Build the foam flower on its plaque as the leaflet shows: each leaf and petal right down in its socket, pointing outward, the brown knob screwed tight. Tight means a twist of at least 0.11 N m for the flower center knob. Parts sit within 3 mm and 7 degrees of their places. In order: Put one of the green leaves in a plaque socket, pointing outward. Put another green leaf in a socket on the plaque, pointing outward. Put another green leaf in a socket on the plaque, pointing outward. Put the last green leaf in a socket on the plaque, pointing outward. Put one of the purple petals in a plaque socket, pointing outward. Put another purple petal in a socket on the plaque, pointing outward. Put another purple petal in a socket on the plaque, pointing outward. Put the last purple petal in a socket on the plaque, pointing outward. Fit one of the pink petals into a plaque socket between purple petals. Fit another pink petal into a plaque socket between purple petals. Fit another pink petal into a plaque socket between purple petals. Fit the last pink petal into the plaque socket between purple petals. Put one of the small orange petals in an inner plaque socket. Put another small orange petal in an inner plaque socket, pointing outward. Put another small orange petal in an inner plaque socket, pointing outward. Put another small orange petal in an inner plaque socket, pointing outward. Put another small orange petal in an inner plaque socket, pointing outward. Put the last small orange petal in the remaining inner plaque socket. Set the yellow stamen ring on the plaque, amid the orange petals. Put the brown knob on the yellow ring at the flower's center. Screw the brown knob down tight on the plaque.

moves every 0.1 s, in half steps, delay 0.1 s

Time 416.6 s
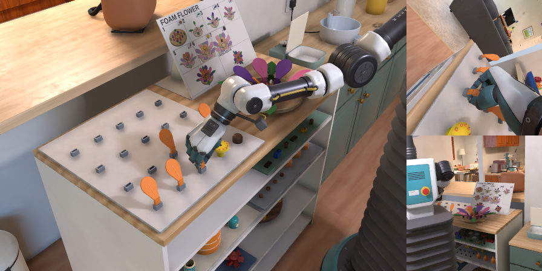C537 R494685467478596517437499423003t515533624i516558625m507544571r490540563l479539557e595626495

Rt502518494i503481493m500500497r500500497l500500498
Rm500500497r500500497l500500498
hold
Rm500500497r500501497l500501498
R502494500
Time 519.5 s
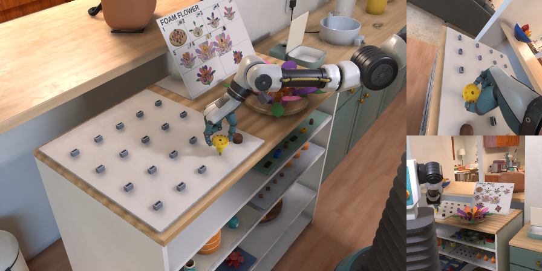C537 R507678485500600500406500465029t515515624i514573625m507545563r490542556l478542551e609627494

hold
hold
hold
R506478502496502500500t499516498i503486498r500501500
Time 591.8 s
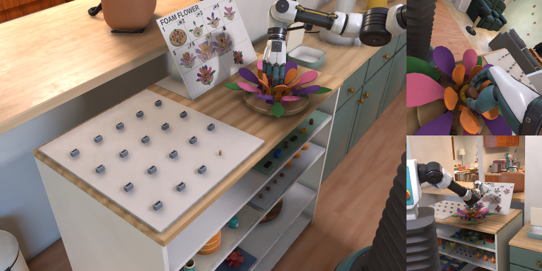C537 R560676566500600499483499401027t515524624i524566625m506566626r490541566l478539559e633626560

Ri499498499m500498499
Rt501514497i498494498m500494497r500500498l501501498
Rt502523493i498490496m500490495r500500497
R502496500502522500500t502524492i498488496m500489495l501501497
R502496498502554500500t502525492i498487496m499487495r500500497
R502496498502580500500r500500497l500500498
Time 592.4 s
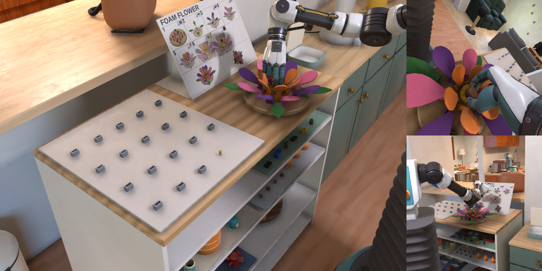C537 R560676566500600500479500402023t515526624i524565625m507564625r490541563l479540557e635627561

R502496500500588500500t502524492l500500498
R502496498498568502500r500500497l500500498
R502496498500534502500
Rr500501497l500501498
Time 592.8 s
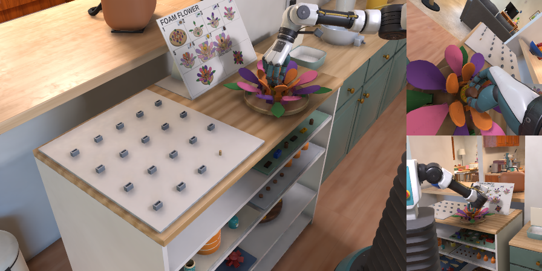C537 R560676566500600500433500426023t514526624i523564625m506564625r490540560l479540554e652626570

R500496498500502500500
hold
Rt505524492r499501498l500501499
R500496500502508500500
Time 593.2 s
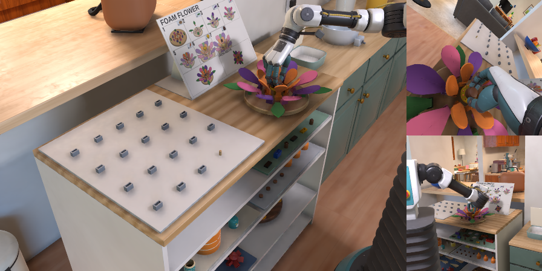C537 R560676566500600500430500429023t513526624i523564625m506564625r490541557l479541552e653626571

R500496500502536500500
R502496498502560500500
R502496498500550500500
R502496498500524500500
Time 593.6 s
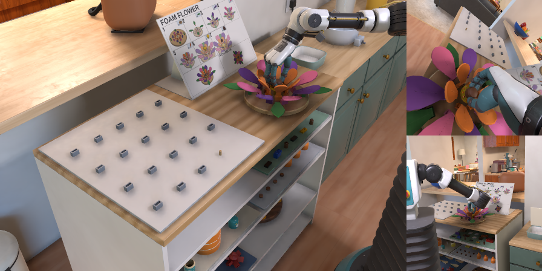C537 R560676566500600500414500449023t512526624i524564625m506565625r490542556l478542551e658625572

hold
R500496498500502500500
Rt508524492m500486494r500501500l500500499
R500496500500516500500
R500496500502544500500
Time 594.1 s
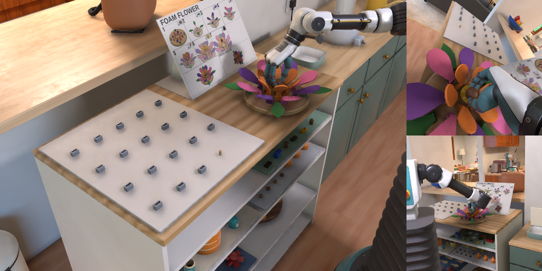C537 R560676566500600500411500454023t512526624i524563625m506565625r490542556l478542551e660625573

R502496498502562500500
R502496498500544500500
Rt511525492i498489497
R500496498500504500500
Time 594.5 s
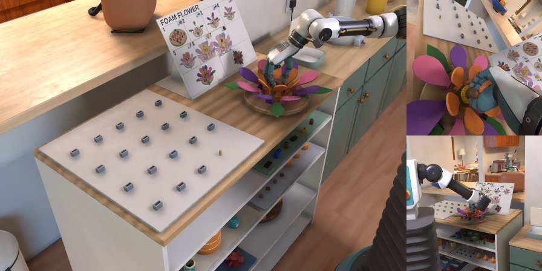C537 R560676566500600500402500482023t510527624i524563625m506565625r490543556l478542551e664628572

hold
Rt513525492m499485494
R500496498500516500500
R500496498500534500500t514525492
R500496496500534500500
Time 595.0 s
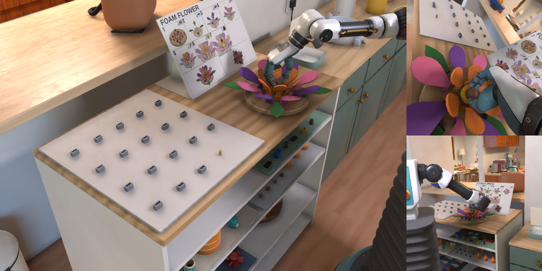C537 R560676566499600500401499486022t510526624i525562625m506564625r490543556l478542551e665628571

hold
R500496498502506498500t514525491
hold
Rt515526491
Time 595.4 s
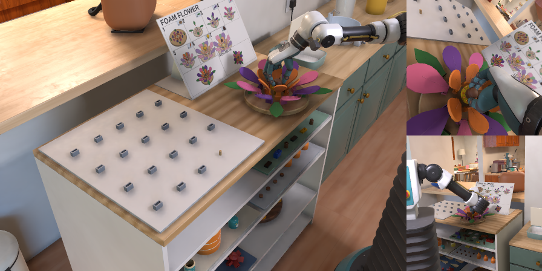C537 R560676566499600500400499500022t511526624i525562625m506564625r490543556l478542551e665631569

R500496498500508500500
R500496498500526500500
R500496498500536500500
R500496496500528500500t515526491i497487496m500488495
